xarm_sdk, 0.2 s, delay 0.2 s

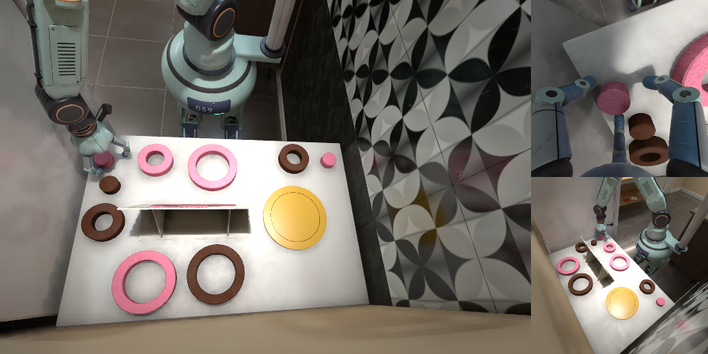R 278 -285 24, 0 0 -100, 73 68 0, 76, tips 0 -46 147, 40 23 146, -40 23 146. Base. Camera 663 33 792, -39 17 -91, 5 98 17
arm.set_servo_cartesian([278.4, -285.3, 23.6, 179.9, -0.2, 133.2])
arm.set_gripper_position(452)
arm.move_thumb(0.0, -45.5, 146.7)
arm.move_index(39.8, 22.7, 146.4)
arm.move_middle(-39.9, 22.7, 146.4)
base.move(0.0, 0.0, 0.0)

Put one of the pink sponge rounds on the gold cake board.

arm.set_servo_cartesian([281.7, -293.9, 23.8, 179.9, -0.2, 126.5])
arm.set_gripper_position(454)
arm.move_thumb(0.0, -45.8, 146.8)
arm.move_index(40.3, 22.8, 146.4)
arm.move_middle(-40.3, 22.8, 146.4)
